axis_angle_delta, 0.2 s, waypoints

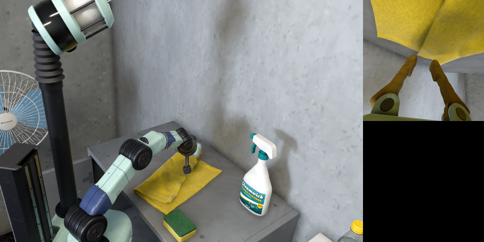R 293 468 61, 14 66 -74, -98 20 0, 31. Camera 365 -579 797, -10 87 -49, 99 15 5

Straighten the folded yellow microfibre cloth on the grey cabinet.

position: 0.8 2.4 -2.8; rotation: -0.41 0.06 -0.91 3.8
